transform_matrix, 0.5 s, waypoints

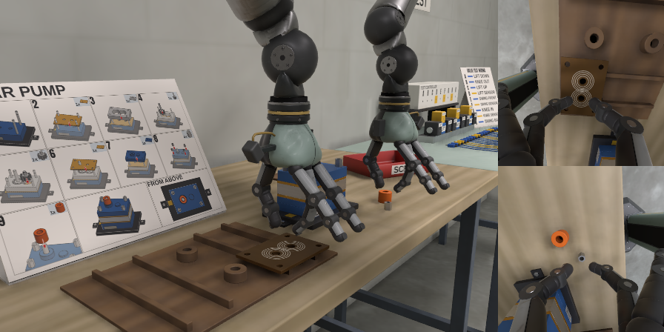R 339 -115 58, 0 0 -100, -99 14 0, 24, tips 0 -21 145, 23 103 129, 0 20 147, -23 103 129. L 343 229 66, 0 0 -100, 100 -1 0, 23, tips 0 21 145, 23 -103 129, 0 -20 146, -23 -103 129. Base. Camera -32 737 287, 65 -73 -21, -75 -66 -1
right matrix: -0.142 -0.990 0.001 0.339 -0.990 0.142 0.001 -0.115 -0.001 -0.001 -1.000 0.058; gripper: 0.024; thumb: 0.000 -0.021 0.145; index: 0.023 0.103 0.129; middle: 0.000 0.020 0.147; ring: -0.023 0.103 0.129
left matrix: 0.010 1.000 0.003 0.343 1.000 -0.010 0.005 0.229 0.005 0.003 -1.000 0.066; gripper: 0.023; thumb: 0.000 0.021 0.145; index: 0.023 -0.103 0.129; middle: 0.000 -0.020 0.146; ring: -0.023 -0.103 0.129
base: 0.000 0.000 0.000

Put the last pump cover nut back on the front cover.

right matrix: -0.143 -0.990 0.002 0.339 -0.990 0.143 0.002 -0.115 -0.002 -0.002 -1.000 0.052; gripper: 0.026; thumb: 0.000 -0.024 0.145; middle: 0.000 0.022 0.147
left ring: -0.023 -0.104 0.128
